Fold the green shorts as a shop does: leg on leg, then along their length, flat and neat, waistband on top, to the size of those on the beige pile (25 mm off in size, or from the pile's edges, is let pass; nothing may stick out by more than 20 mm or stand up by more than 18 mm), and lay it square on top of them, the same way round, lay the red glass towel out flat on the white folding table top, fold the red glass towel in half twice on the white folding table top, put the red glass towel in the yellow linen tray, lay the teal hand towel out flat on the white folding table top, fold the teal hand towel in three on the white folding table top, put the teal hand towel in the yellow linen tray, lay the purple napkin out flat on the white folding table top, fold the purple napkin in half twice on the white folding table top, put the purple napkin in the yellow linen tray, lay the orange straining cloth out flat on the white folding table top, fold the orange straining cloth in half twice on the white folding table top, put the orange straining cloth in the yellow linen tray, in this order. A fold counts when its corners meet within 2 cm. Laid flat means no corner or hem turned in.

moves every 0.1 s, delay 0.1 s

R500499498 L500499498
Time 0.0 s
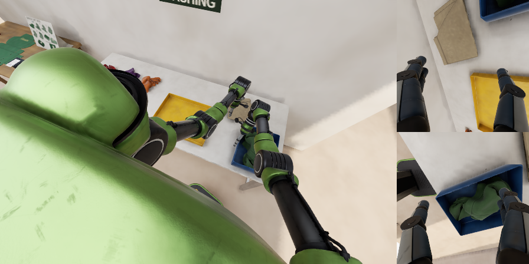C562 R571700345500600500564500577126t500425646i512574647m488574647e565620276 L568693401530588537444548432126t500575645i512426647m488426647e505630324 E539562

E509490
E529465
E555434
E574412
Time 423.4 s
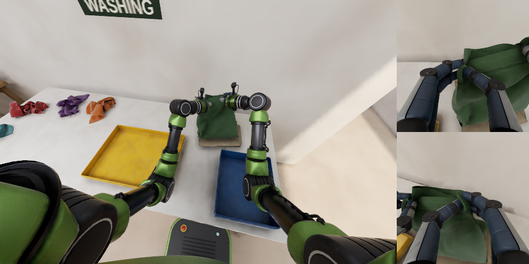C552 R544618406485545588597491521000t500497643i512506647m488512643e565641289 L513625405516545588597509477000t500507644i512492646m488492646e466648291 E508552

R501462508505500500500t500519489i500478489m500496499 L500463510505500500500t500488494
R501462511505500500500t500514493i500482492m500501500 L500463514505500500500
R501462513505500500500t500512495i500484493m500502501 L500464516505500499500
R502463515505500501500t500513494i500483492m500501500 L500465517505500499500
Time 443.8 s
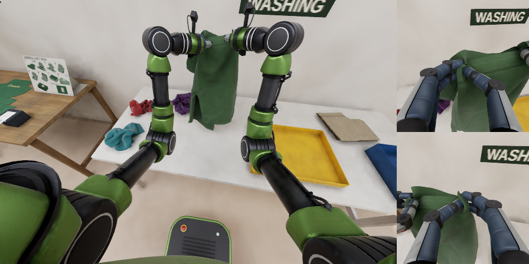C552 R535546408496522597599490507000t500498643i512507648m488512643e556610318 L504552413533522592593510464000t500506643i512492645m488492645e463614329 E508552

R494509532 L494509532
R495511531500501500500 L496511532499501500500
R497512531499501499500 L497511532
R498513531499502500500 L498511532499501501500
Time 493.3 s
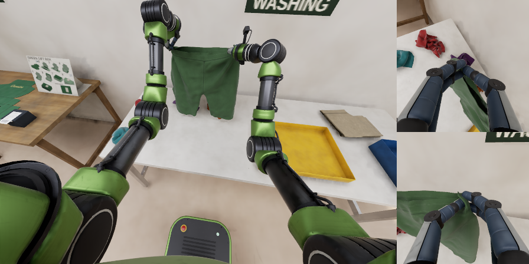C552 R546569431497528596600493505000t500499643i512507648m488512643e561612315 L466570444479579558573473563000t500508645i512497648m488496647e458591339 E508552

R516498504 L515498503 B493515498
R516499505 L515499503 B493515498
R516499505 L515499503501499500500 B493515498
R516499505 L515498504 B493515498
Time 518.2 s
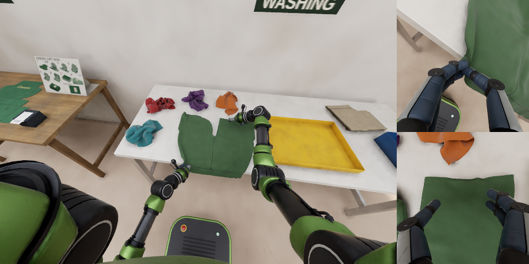C552 R570672411504583556600498496083t500450646i512550647m488549647e571632295 L481688332502576564591472531000t500507645i512501646m488495646e435645209 E508552

R465480479505495499500t500505500i500496500
R464484478504495499500t500505500i500492500m500495500
R469488481504496499500t500505500i500496500m500495500
R476492485t500505500i500495500m500495500
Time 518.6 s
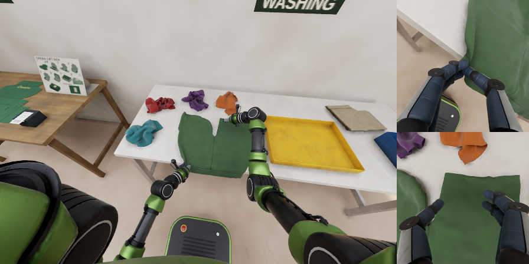C552 R559665404502580560600497502070t500456646i512543647m488543647e566639288 L481688332502577564591472531000t500507645i512501646m488495646e435645209 E508552

R485496491t500501500i500500499m500499500
R493498495t500509499i500492499m500493499
Rt500502500i500497500m500498500
Rt500510499i500493500m500493499
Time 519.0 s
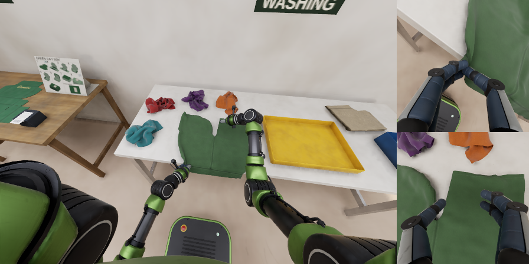C552 R554664401501579562600496503060t500462645i512539646m488538646e563641284 L481688332502577564591472531000t500507645i512501646m488495646e435645210 E508552

Rt500498500i500501500m500501500
Ri500501500
hold
hold
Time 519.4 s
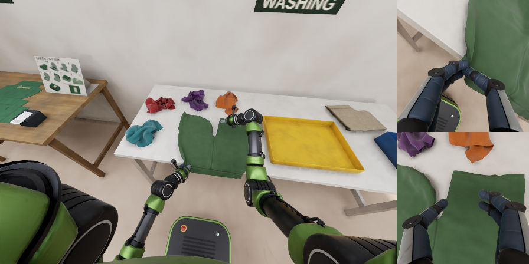C552 R553664401501579562600496503058t500462645i512537646m488537646e563641284 L481688332502576564591472531000t500507645i512501646m488495646e435645210 E508552

R500499499
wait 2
L501500499
L502500498 B501501501
L505500497500501500500 B502503503
L508499496 B502504505
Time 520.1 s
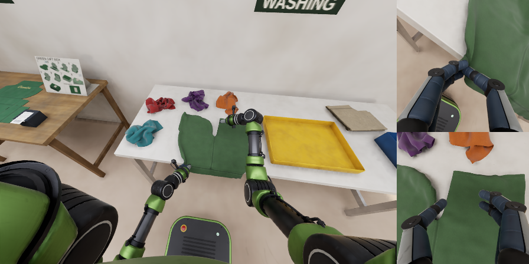C552 R553664402501579562600496503059t500461645i512538646m488538646e563641284 L481688332501576564591472531000t500507645i512501646m488495646e435645210 E508552

L510500496500502500500 B503505506
L513499495 B504507507
L516499494500502500500 B505508508
L518499493500502500500 B505509510
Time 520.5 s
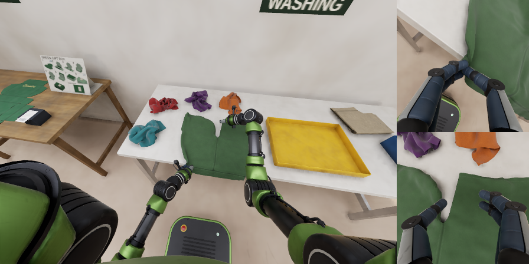C552 R549667402501579562600496504059t500461645i512538646m488538646e560644285 L481691331502576564591472530000t500507645i512501646m488495646e430648211 E508552

L520500492500503500500 B506510511
L522500490500503499500 B506511512
L524500489500504499500 B507511513
L526500488500504500500 B507512514
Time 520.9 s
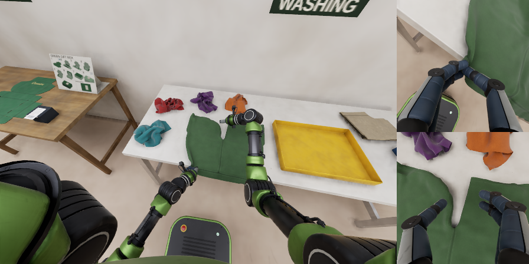C552 R545667404500579562600496505059t500461645i512538646m488538646e558644287 L485691330504577564592472528000t500507645i512501646m488495646e423648215 E508552

L527499488500504500500 B507513514
R500499499 L528499487500504500500 B508514515
L529499486500504499500 B508514516
L529500486500504500500 B508514516
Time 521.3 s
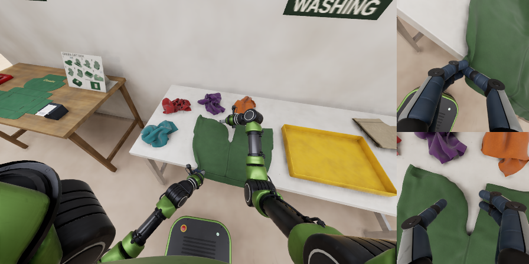C553 R551663401500579562600496504059t500461645i512538646m488538646e563641283 L500687323507576564593472523000t500507645i512501646m488495646e423646218 E508552

L530500485500504500500 B508515516
L530499485500504500500 B509515516
L529499485500504499500 B509514515
L528500485500504500500 B508514515
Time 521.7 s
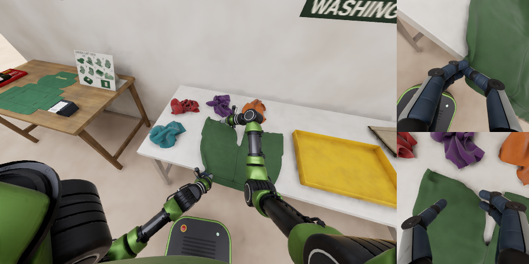C552 R548666406501579562600496504059t500461645i512538646m488538646e560643288 L508690324510576564594472518000t500507645i512501646m488495646e417650232 E508552

L528500484500504500500 B508514515
L527499484500504500500 B507513515
L525499484500504500500 B507512514
L524499485500503500500 B507512513
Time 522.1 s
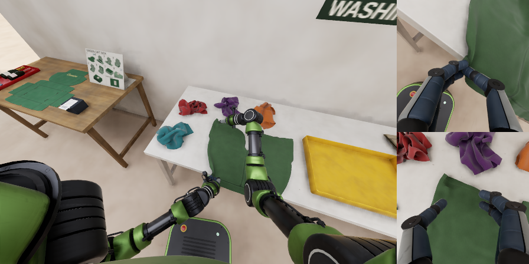C553 R547666403501579562600496503059t500461645i512538646m488538646e558643284 L515689316514576563595472513000t500507645i512501646m488495646e416652236 E508552

L522499486500503500500 B507511512
L520500488500503499500 B506510511
L517500489499503500500 B505508510
L515500489499503500500 B504507508
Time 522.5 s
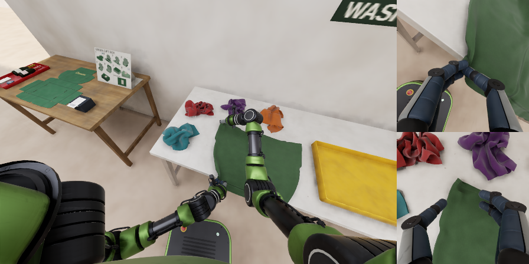C552 R553667401501579562600496503059t500461645i512538646m488538646e564644283 L529690309516576563595472510000t500507645i512501646m488495646e425654238 E508552

L513499490 B504507507
L511499492 B503506506
L508500494500501500500 B502504505
L506500495 B501502503
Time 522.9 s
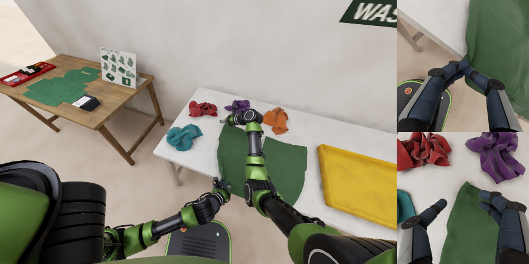C552 R550668407501579562600496504059t500461645i512538646m488538646e562646290 L532692313517577562596472509000t500507645i512501646m488495646e425656247 E508552

hold
L502499498
hold
hold
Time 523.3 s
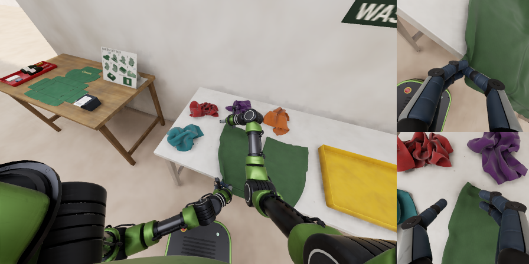C552 R551668407501579562600496504059t500461645i512538646m488538646e561646290 L533692312517577562596472508000t500507645i512501646m488495646e426657247 E508552

hold
R501508510502504499500t500501500i500499500m500499500
R502517521504508498500t500507500i500495500m500495500
R503523529505511497500t500503500i500497500m500497500
R503522530506511497500t500508499i500493499m500493499
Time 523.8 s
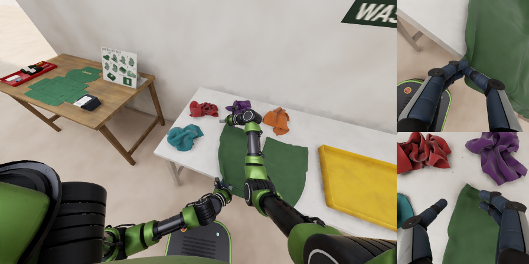C552 R551671410504578563600495500057t500463645i512537646m488537646e561645291 L533692312517577562596472508000t500507645i512501646m488495646e426657247 E508552

R503516520504508498500t500520495i500484497m500484497
R502507510t500505500i500496500m500497500
Rt500495501i500503501m500503501
R500499499
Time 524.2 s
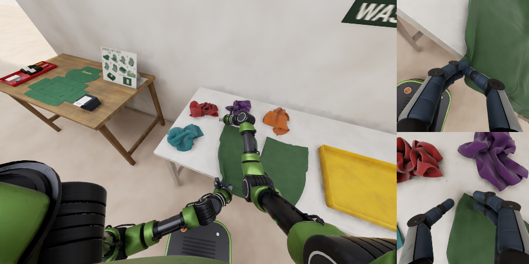C552 R553677418512575565599493489031t500477643i512525645m488526645e560643293 L533692312517577562596472508000t500507645i512501646m488495646e426657247 E508552

hold
hold
hold
R500503504499500499500t500501500i500499500m500499500
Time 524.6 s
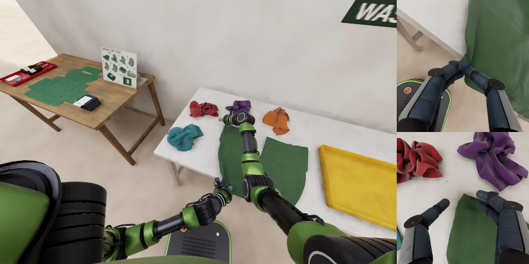C552 R553677418512574566599493489050t500466645i512533647m488533646e560643294 L533692312517577562596472508000t500507645i512501646m488495646e426657247 E508552

R500507508498499498500t500500501i500499500m500500501
R501513514496498496500t500506499i500495499m500495499
R501519516495498495500t500502500i500498500m500497500
R501525513495498495500t500508498i500494499m500494499
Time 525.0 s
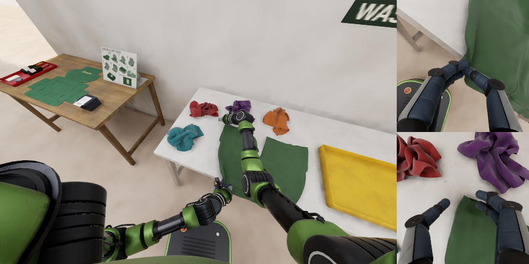C552 R553681422514576564599490491045t500468645i512530646m488531646e560641297 L533692312517577562596472508000t500507645i512501646m488495646e426657247 E508552

R500528507495498496500t500500501i500500501m500500501
R500525502
R500519500t500497501
R500512499i500501500
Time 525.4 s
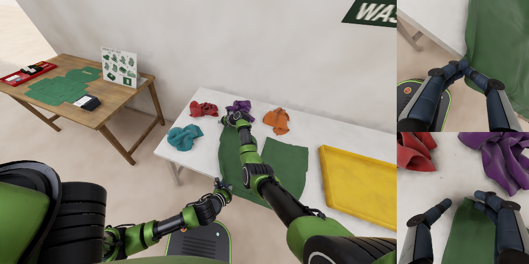C552 R553690424516579560599485493043t500470646i512529647m488530647e559635303 L533692312517577562596472508000t500507645i512501646m488495646e426657247 E508552

hold
hold
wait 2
R501500499
R501501499
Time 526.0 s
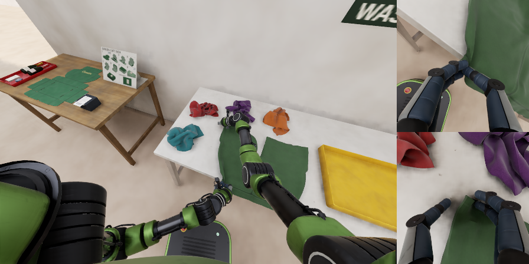C552 R553692425516579560599485493044t500469646i512530647m488530647e559635304 L533692312517577562596472508000t500507645i512501646m488495646e426657247 E508552

R501502499
R500503499
R500505499
R500505499
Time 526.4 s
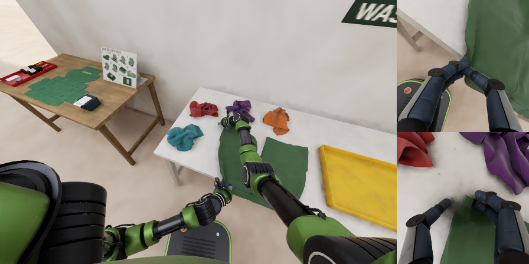C552 R553693425516579560599485493044t500469646i512530647m488530647e559635304 L533692312517577562596472508000t500507645i512501646m488495646e426657247 E508552

R500506499
R500499499
hold
Rt500498501
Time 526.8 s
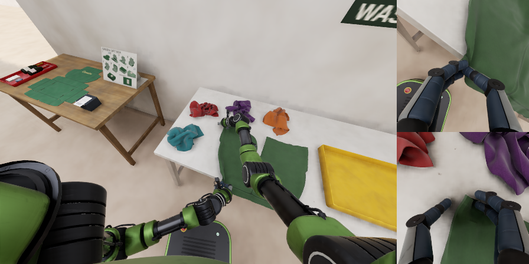C551 R553694425516578560599485493043t500470645i512530647m488530647e560634305 L533692312517577562596472508000t500507645i512501646m488495646e426657248 E508552

hold
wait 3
R500500500t500499500
hold
hold
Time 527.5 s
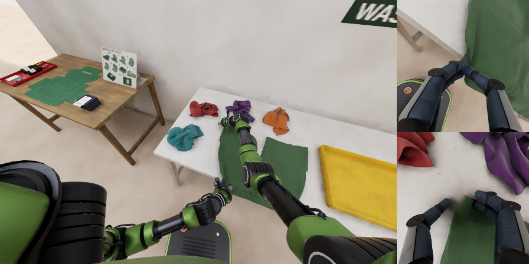C552 R553693425516579560599485493044t500469646i512530647m488530647e559635304 L533692312517577562596472508000t500507645i512501646m488495646e426657247 E508552

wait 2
Rt500505500i500495500m500494500
hold
Rt500505500i500495500m500494500
Rt500505500i500495500m500494500
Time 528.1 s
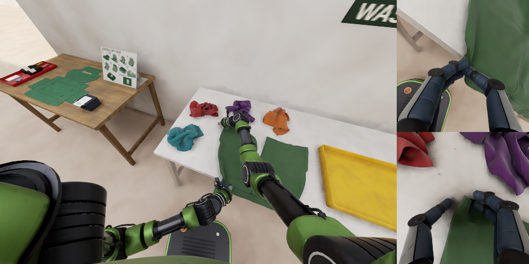C552 R553694425516579560599485494036t500473646i512526647m488526647e559634305 L533692312517577562596472508000t500507645i512501646m488495646e426657247 E508552

Rt500505500i500495500m500494500
Rt500505500i500495500m500494499
Rt500505500i500495500m500493499
Rt500505500i500495500m500494500
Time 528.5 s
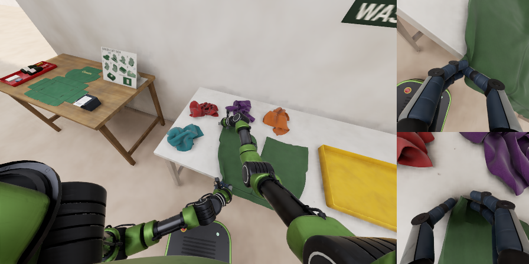C552 R553694425516579560599485493025t500478646i512521647m488520647e559634305 L533692312517577562596472508000t500507645i512501646m488495646e426657247 E508552

Rt500505500i500495500m500495500
R500500499t500505500i500495500m500495500
Rt500505500i500495500m500494500
R500501500t500505500i500495500m500494500
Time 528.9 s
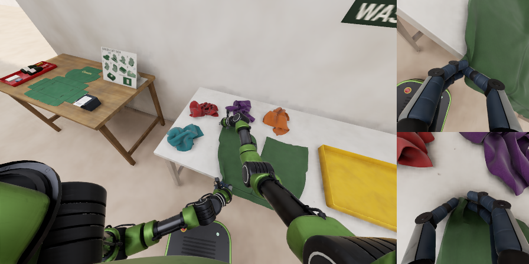C552 R553694425516579560599485493014t500484646i512516647m488515647e559634305 L533692312517577562596472508000t500507645i512501646m488495646e426657247 E508552

Rt500505500i500495500m500494500
R499501499t500505500i500495500m500493499
Rt500505500i500495500m500493499
Rt500505500i500495500m500493499
